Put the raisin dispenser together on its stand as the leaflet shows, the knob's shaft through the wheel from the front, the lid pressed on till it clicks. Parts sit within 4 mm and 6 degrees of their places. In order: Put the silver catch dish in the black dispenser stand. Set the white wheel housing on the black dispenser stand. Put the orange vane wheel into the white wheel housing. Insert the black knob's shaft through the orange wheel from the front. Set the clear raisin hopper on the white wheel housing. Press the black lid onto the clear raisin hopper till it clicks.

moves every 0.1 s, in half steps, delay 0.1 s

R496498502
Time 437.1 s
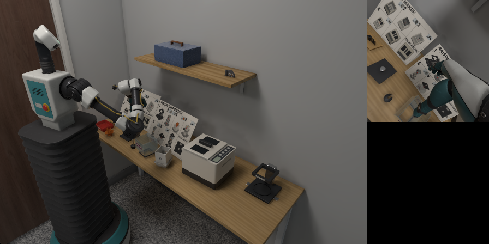C528 R420680638500600500544500590096t515488623i521606624m504606625r487607622l472604602e432664548

hold
B498498502
B497496504
B495494506
B493493507
B491491509
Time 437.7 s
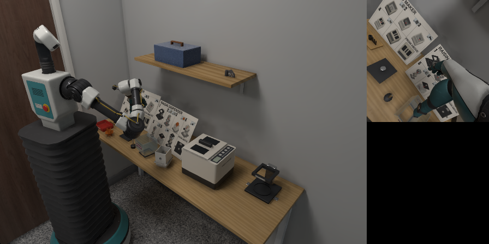C528 R420680637500600500543500590096t515488623i521606624m504606625r487607622l472604602e433664547

R497496499 B490489511
B489487513
B487485515
B486484517
B484482519
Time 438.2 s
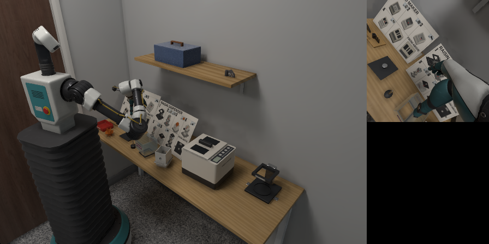C528 R421680633500600500539500592096t515488623i521606624m504606625r487607622l472604602e438664544

B482480520
B481478521
B480477523
B479475525
B477473526
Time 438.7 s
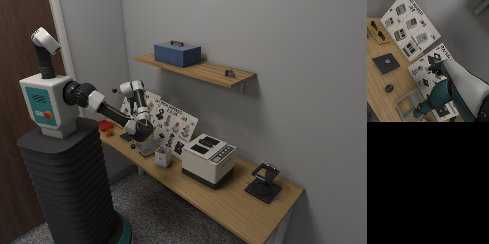C528 R422680627500600500530500595096t515488623i521606624m504606625r487607622l472604602e447664539

B476472527
B475472529
B474470531
B473469531
B472467532
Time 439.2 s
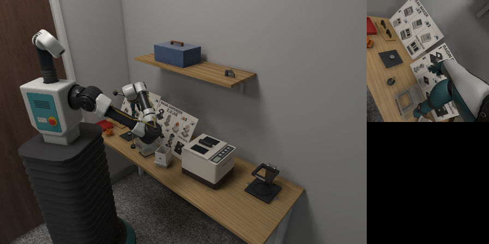C528 R425680619500600500520500598096t515488623i521606624m504606625r487607622l472604602e459664534

B471466533
B471466534
B470465534
B469464535
B469464536
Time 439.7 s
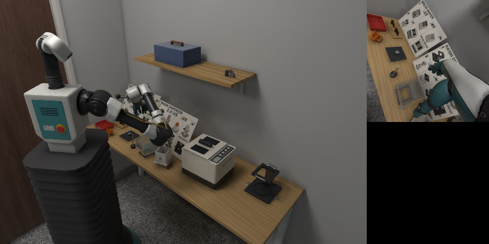C528 R430680609500600500508500600096t515488623i521606624m504606625r487607622l472604602e474664530

B469463537
B468462538
B467461538
B467462538
B467461538
